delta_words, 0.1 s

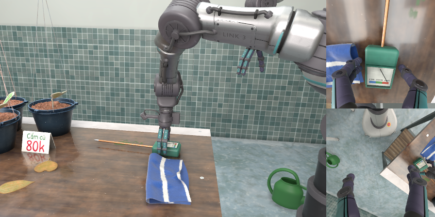R 251 113 754, 0 100 0, -78 0 -62, 83, tips 0 -50 96, 8 49 97, -8 49 97. L 14 321 692, 0 100 0, 21 0 98, 59, tips 0 35 96, 8 -35 96, -8 -35 96. Camera 343, 1 29 96, 100 -3 0

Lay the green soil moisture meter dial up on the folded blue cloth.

R right 0 L down 4 tipaway 0 close 1t500500500i500500501m500500501
